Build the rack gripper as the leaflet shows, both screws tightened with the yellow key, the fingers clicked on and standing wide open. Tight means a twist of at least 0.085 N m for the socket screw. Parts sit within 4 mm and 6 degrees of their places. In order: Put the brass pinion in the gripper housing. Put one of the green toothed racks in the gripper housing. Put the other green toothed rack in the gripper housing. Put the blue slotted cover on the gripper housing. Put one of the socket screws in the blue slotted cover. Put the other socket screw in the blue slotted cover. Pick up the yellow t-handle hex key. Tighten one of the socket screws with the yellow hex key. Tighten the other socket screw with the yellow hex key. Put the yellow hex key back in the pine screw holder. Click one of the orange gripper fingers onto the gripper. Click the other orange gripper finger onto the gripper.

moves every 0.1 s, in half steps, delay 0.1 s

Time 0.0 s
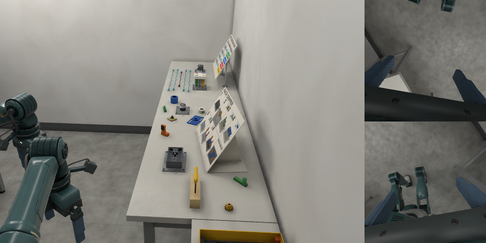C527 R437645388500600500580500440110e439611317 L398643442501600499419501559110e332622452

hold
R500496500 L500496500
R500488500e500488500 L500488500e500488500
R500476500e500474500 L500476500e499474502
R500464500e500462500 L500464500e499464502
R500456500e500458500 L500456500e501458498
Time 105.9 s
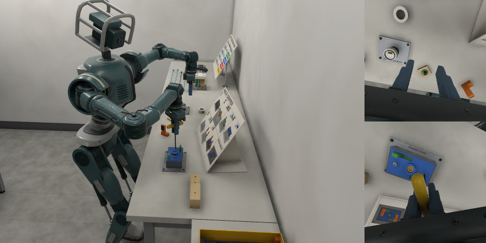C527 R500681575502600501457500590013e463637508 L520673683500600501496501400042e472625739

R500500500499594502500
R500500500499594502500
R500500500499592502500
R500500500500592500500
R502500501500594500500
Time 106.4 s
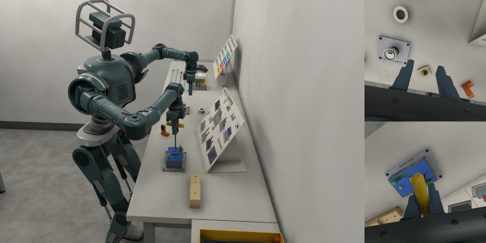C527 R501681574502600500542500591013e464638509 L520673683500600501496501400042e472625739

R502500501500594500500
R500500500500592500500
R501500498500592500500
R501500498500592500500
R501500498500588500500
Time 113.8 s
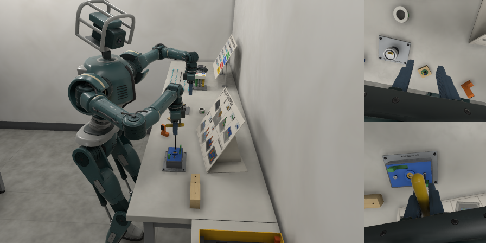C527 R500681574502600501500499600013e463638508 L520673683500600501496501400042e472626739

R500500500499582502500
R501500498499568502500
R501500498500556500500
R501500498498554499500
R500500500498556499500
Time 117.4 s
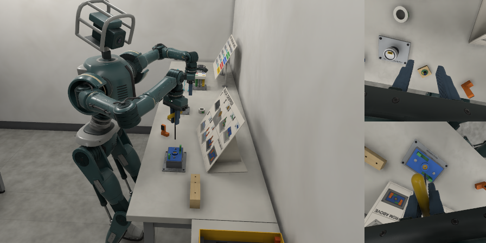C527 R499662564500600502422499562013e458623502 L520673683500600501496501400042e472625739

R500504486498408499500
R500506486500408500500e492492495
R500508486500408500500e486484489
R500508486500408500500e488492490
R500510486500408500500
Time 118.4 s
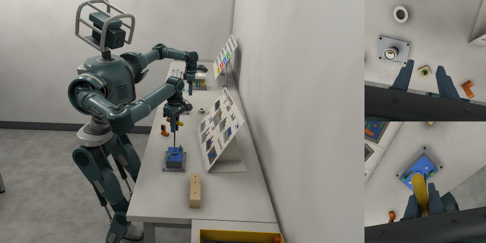C527 R499668554499600500452500412013e453626498 L520673683500600501496501400042e472626739

R501536491498452499500
R500538496500472500500
R501532498500486500500
R501522498
R500510500
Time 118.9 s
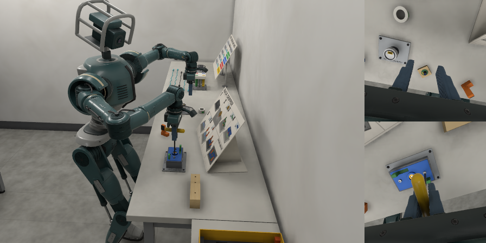C527 R499677552499600500483500401013e451631497 L520673683500600501496501400042e472626739

hold
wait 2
R499502502
R499502502500502500500
R499502502
R499502502
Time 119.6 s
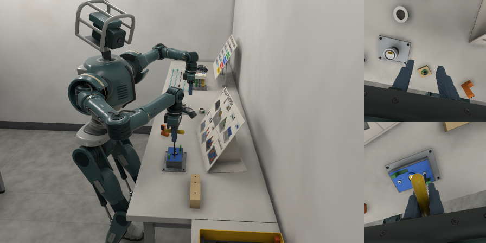C527 R499678552499600500482500402013e451632496 L520673683500600501496501400042e472626739

R500506500
R500508500
R500506500
hold
R500502500
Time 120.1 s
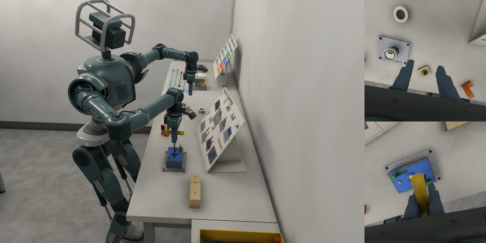C527 R499680552499600500482500402013e451632496 L520673683500600501496501400042e472626739

R500502500500506500500
R498500499500536500500
R498500499500570500500
R498500499500588500500
R497500501500592500500
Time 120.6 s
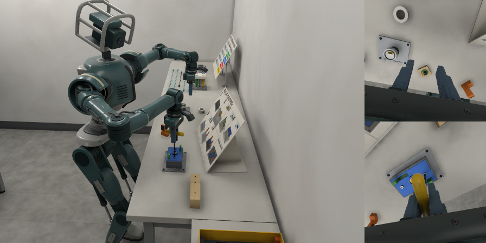C527 R498680553500600500456500410013e451633496 L520673683500600501496501400042e472626739

R497500501500592500500
R497500501500592500500
R497500501502592501500
R497500501502594501500
R497500501499594502500
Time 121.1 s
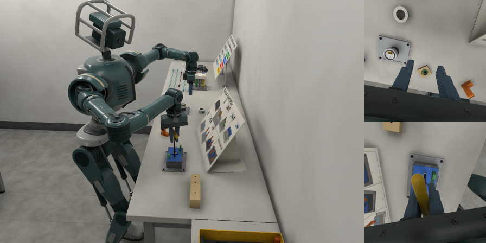C527 R498680553501600501403501476013e450634496 L520673683500600501496501400042e472626739

R499500502499592502500
R500500500500592500500
R500500500500594500500
R500500500500594500500
R500500500500594500500
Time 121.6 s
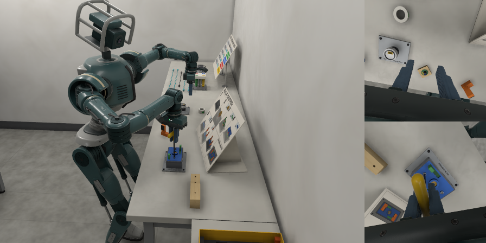C527 R498680554501600500420500560013e451635496 L520673683500600501496501400042e472626739

R500500500500592500500
R500500500500592500500
R500500500499594502500
R500500500499594502500
R500500500500592500500
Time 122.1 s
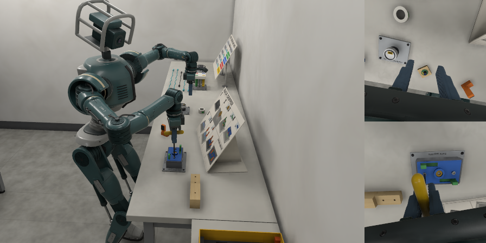C527 R500680555501600500496500600013e451636497 L520673683500600501496501400042e472626739

R500500500500592500500
R500500500500594500500
R500500500499594502500
R498500499499592502500
R498500499502592501500
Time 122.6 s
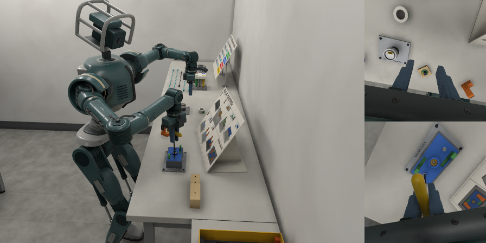C527 R500680554501600499575499567013e451637497 L520673683500600501496501400042e472626739

R500500500500594500500
R500500500500594500500
R500500500500590500500
R500500500502586501500
R500500500502558501500
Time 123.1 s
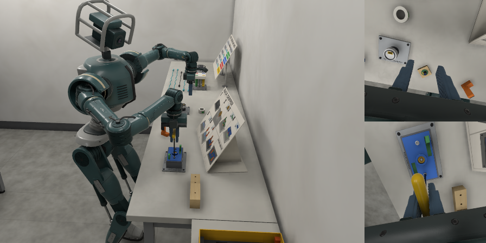C527 R500680553501600499599499485013e451638497 L520673683500600501496501400042e472626739

R500500500500522500500
hold
hold
R500494500
R499488502499494502500
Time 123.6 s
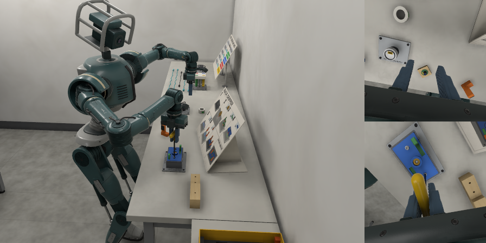C527 R500680553501600499592499461013e451639497 L520673683500600501496501400042e472626739

R499488502499460502500
R500496500500424500500
R501498498500404500500
R499498497500394500500
R498500499500390500500
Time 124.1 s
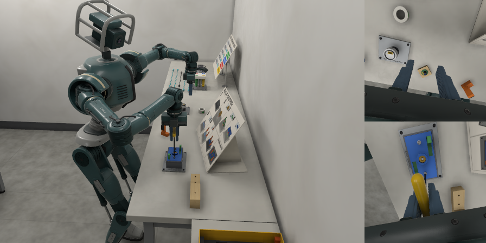C527 R500678553501600499600499508013e451638497 L520673683500600501496501400042e472626739

R500500500500390500500
R500500500500390500500
R500500500500388500500
R499500497500390500500
R499500497500390500500e496490495
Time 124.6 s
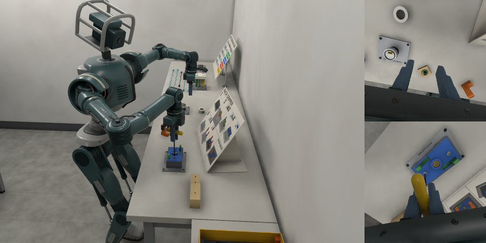C527 R500678554501600500543500590013e451637497 L520673683500600501496501400042e472626739

R501500498500390500500
R500500500500390500500
R502498501502388501500
R503500499500388500500
R501500498500390500500
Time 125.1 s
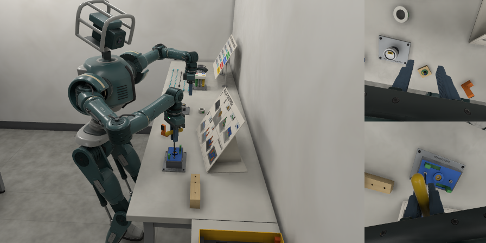C527 R499678554500600501443499582013e451636497 L520673683500600501496501400042e472626739

R500500500500390500500
R502500501500390500500
R501500503500390500500
R499500502500390500500
R500498500500388500500
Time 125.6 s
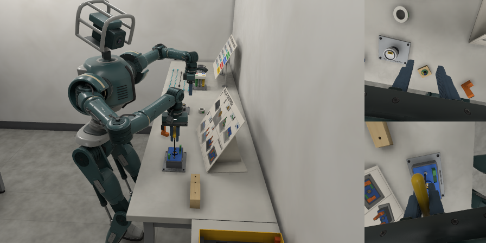C527 R499679554499600501400499492013e451636497 L520673683500600501496501400042e472626739

R502498501500388500500
R501500503500390500500e502494501
R499502502500390500500
R499500502500390500500
R500500500500396500500
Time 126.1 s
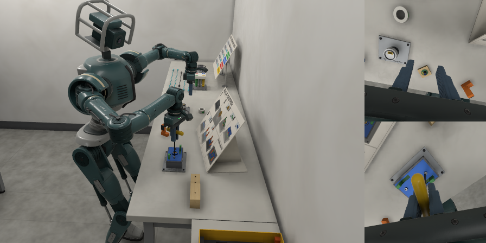C527 R499678553499600500457500410013e452635497 L520673683500600501496501400042e472625739

R500500500500410500500
R500500500500446500500
R500500500500480500500
hold
hold
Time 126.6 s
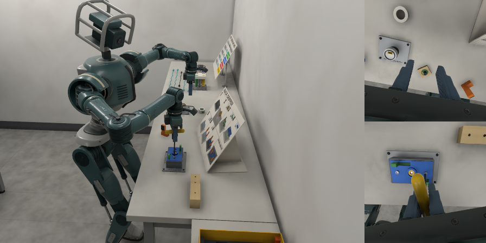C527 R499678553499600500520500402013e452635497 L520673683500600501496501400042e472625739

hold
R498500499
R499500497500502500500
hold
R501502498
R500504500
R500506500
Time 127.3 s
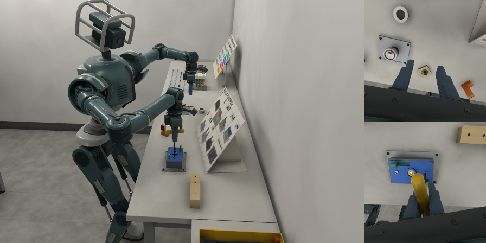C527 R499679552499600500520500402013e451635497 L520673683500600501496501400042e472625739

R500506500
R500504500
R500502500
R500500500500506500500
R498500499500536500500
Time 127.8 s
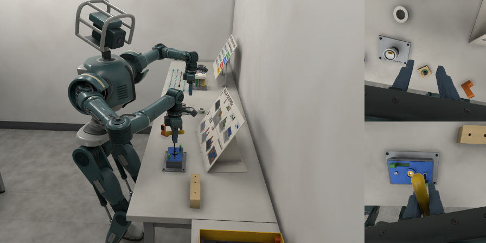C527 R499680552500600500520500402013e451636497 L520673683500600501496501400042e472625739

R498500499500570500500
R498500499500586500500
R498500499499590502500
R498500499499592502500
R498500499500592500500
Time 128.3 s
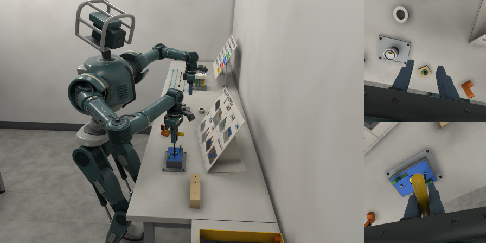C527 R499680552500600500459500409013e451636497 L520673683500600501496501400042e472625739

R497500501500594500500
R497500501500594500500
R497500501500592500500
R497500501502592501500
R497500501502592501500
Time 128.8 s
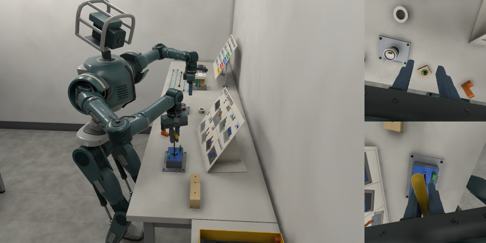C527 R498680553500600500404500473013e451638497 L520673683500600501496501400042e472625739

R499500502502594501500
R499500502500594500500
R499500502499592502500
R499500502500592500500
R500500500500594500500
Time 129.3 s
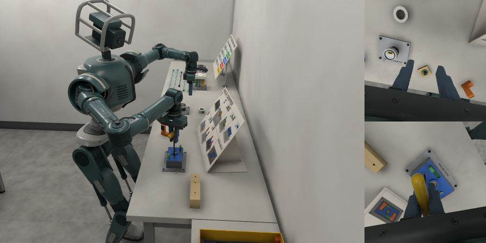C527 R498680554501600501418500557013e451639497 L520673683500600501496501400042e472625739

R500500500500592500500
R500500500500592500500
R500500500500592500500
R500500500499594502500
R500500500499594502500
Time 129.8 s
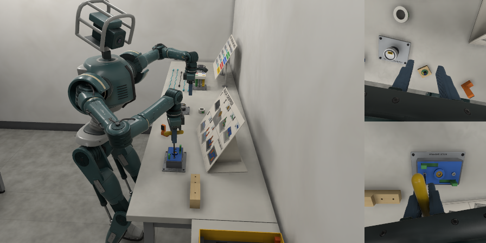C527 R499680555501600500492500600013e451640497 L520673683500600501496501400042e472625739

R500500500500592500500
R500502500500592500500
R500502500500592500500
R500500500500592500500
R500500500502592501500
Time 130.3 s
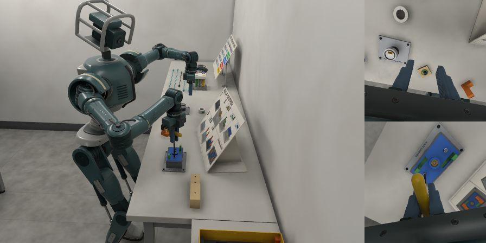C527 R500680554502600500572499570013e451642498 L520673683500600501496501400042e472625739

R500500500502594501500
R500502500499594502500
R500502500499590502500
R500500500502588501500
R498500499502564501500
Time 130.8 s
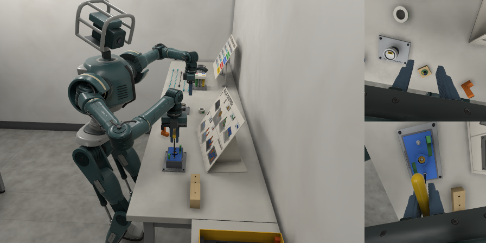C527 R500680553501600498599499490013e452644499 L520673683500600501496501400042e472625739

R498500499500528500500
hold
R500500500
hold
R500496500
R500490500e500484496
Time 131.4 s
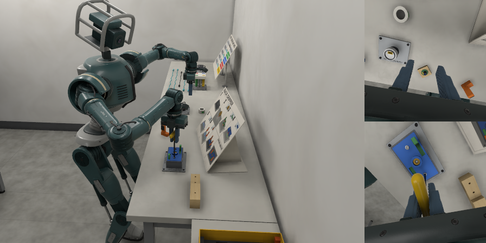C527 R500680553501600499592499461013e451644499 L520673683500600501496501400042e472625739

R498488499500476500500e500470493
R498492499500438500500e499476494
R500498500500410500500
R500500500500396500500
R498500499500390500500
